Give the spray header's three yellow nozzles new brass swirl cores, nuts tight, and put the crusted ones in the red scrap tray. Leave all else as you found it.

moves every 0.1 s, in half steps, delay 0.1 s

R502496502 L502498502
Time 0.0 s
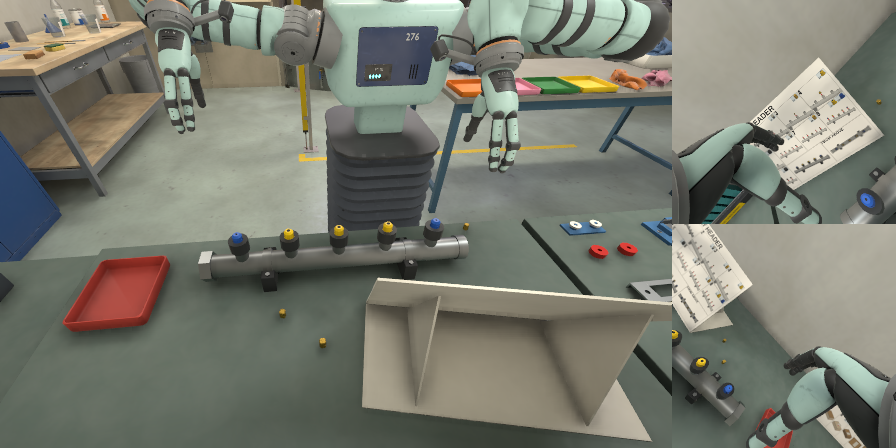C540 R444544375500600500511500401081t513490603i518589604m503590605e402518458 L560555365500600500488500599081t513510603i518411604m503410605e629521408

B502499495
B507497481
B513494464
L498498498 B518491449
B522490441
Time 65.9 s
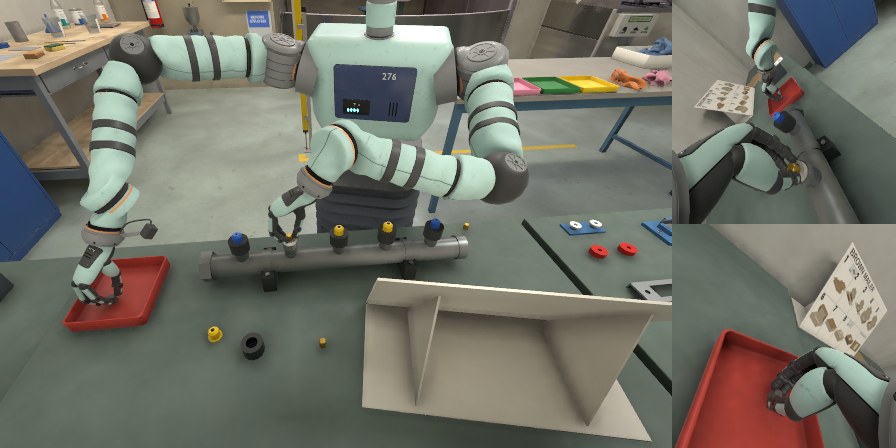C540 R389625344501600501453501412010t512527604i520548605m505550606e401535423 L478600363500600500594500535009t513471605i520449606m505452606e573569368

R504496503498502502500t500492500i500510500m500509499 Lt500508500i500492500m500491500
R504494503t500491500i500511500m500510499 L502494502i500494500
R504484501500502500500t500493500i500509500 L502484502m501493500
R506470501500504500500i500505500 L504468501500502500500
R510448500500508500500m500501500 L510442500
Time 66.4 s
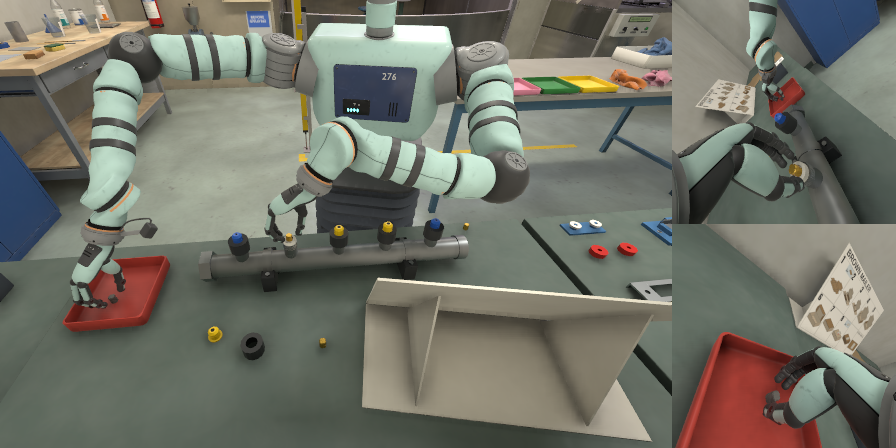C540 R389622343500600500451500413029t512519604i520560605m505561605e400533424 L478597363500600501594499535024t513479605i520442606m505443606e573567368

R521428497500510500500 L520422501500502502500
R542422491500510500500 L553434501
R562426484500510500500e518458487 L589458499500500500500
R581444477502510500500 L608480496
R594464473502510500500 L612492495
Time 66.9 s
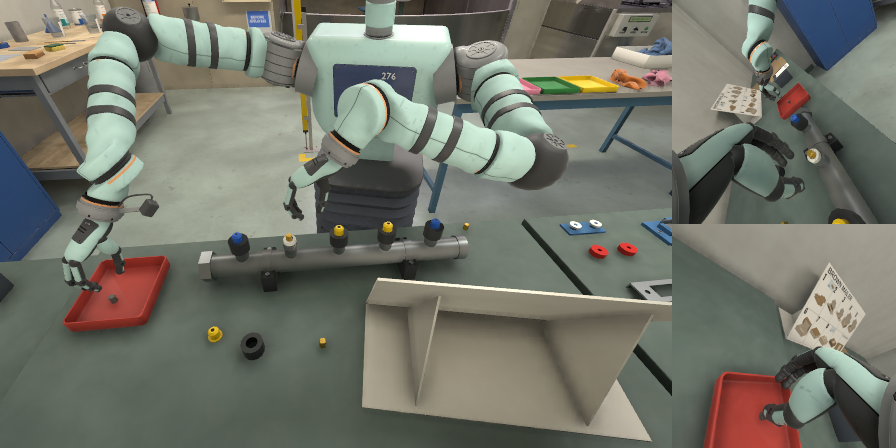C540 R402604340500600500442500418030t512518604i520560605m505561605e403523423 L495584362499600500594501535025t513479605i520442606m506442606e589560365

R598482472500510500500 L612496495e602508519
R598490472500510500500 L610496496
R598496472500510500500 L610498496
R598502472500510500500 L612498497
R596514474500510500500 L614498497
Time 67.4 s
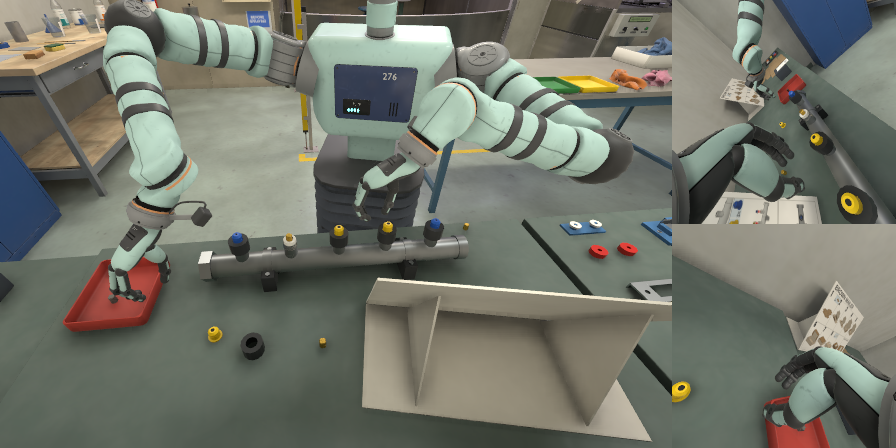C540 R428603331500600500435500424030t512518604i520560605m505561605e415521408 L525583360499600500594501535025t513479605i520442606m506442606e618560374

R591526475500510500500 L612498497e597492563
R574546480500510500500 L612498497e588490570
R551562486500510500500 L610498496
R527554494498508500500 L610498496
R510536500498508500500 L608496496
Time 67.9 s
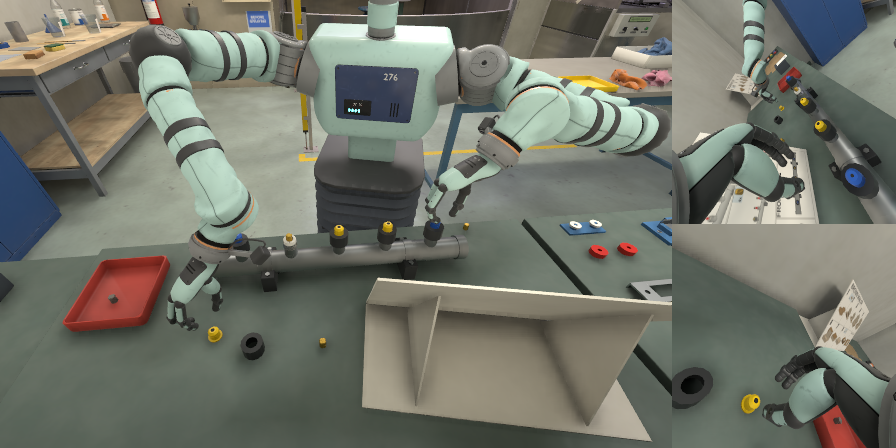C540 R446616326500600500428500431030t512518604i520560605m505561605e428530395 L556583359499600500594501534025t513479605i520442606m506442606e643554395

R499518504 L606496498
R497504504 L600498497e542462576
L577498499e525472555
L551498498
L527498498500500498500
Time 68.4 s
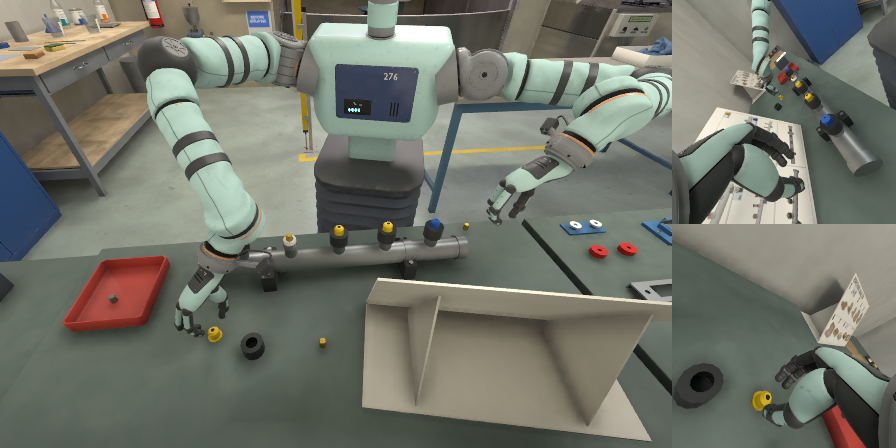C540 R446618326500600500426500432030t512518604i520560605m505561605e429532394 L578582358499600500594501534025t513479605i520442606m506442606e654545413

hold
hold
L499498504
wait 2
L499498504
R495498503 L497498504
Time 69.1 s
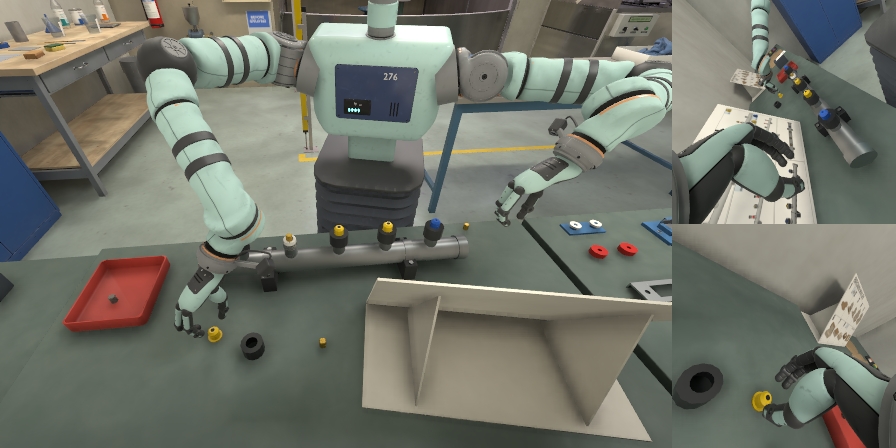C540 R446618326500600500426500432030t512518604i520560605m505561605e429532394 L579583357500600500594500534025t513479605i520442606m506442606e654544414

hold
hold
hold
R498516502
R498534502
